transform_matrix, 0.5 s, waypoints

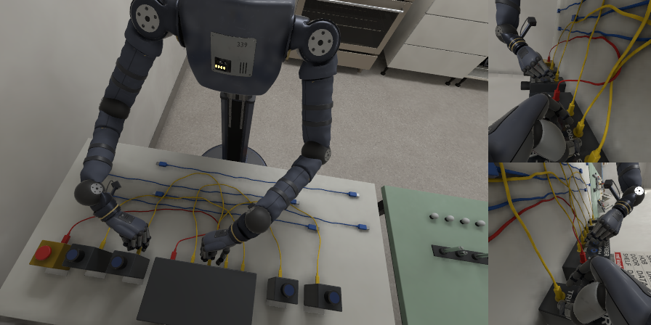R 618 -213 59, 64 6 -77, -10 99 -1, 14, tips 16 26 124, 15 68 126, 6 43 70, -10 41 62, -21 39 56. L 618 28 59, 64 -6 -77, 10 100 0, 15, tips 16 -26 124, 15 -68 126, 6 -44 69, -10 -41 63, -21 -39 56. Base. Camera 698 86 850, -49 -1 -87, -14 99 7
right matrix: -0.761 -0.100 0.641 0.618 -0.081 0.995 0.059 -0.213 -0.643 -0.007 -0.766 0.059; gripper: 0.014; thumb: 0.016 0.026 0.124; index: 0.015 0.068 0.126; middle: 0.006 0.043 0.070; ring: -0.010 0.041 0.062; little: -0.021 0.039 0.056
left matrix: -0.765 0.095 0.637 0.618 0.072 0.995 -0.062 0.028 -0.640 -0.002 -0.768 0.059; gripper: 0.015; thumb: 0.016 -0.026 0.124; index: 0.015 -0.068 0.126; middle: 0.006 -0.044 0.069; ring: -0.010 -0.041 0.063; little: -0.021 -0.039 0.056
base: 0.000 0.000 0.000

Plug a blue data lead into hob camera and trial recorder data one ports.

right matrix: -0.756 0.167 0.633 0.565 0.123 0.986 -0.113 -0.212 -0.643 -0.008 -0.766 0.111; thumb: 0.015 0.027 0.124; index: 0.015 0.068 0.125; middle: 0.006 0.043 0.074; ring: -0.010 0.041 0.065; little: -0.022 0.039 0.059
left matrix: -0.759 -0.139 0.636 0.570 -0.107 0.990 0.089 0.110 -0.642 -0.001 -0.767 0.111; gripper: 0.014; thumb: 0.015 -0.026 0.124; index: 0.016 -0.067 0.126; middle: 0.006 -0.043 0.073; ring: -0.010 -0.041 0.065; little: -0.022 -0.039 0.060
